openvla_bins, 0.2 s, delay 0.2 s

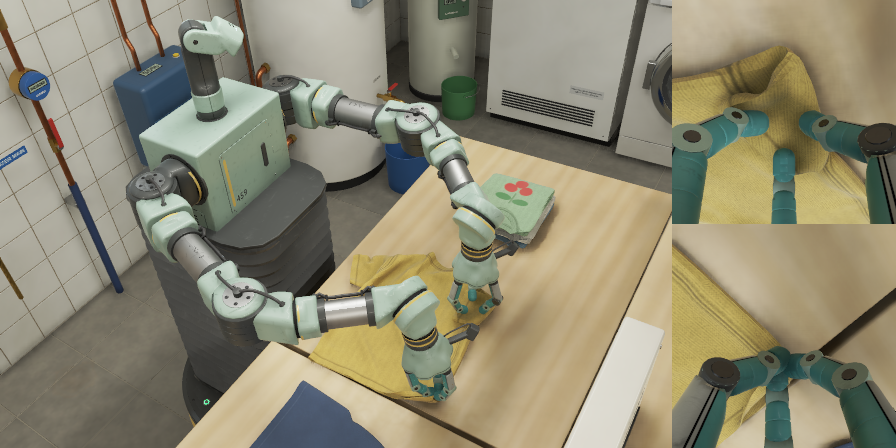R 190 309 1239, 29 75 59, -24 66 -71, 0, tips 0 -3 146, -1 7 144, -10 -2 147. L 287 167 1400, 9 75 65, 82 31 -48, 27, tips 0 22 147, 19 -10 146, -18 -11 146. Base. Camera 1900, -9 -75 -65

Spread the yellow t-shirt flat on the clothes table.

128 128 128 128 128 128 62 128 128 128 128 128 128 128 128 128 128 129 130 128 128 128 48 128 128 128 128 128 128 128 128 128 128 128 128
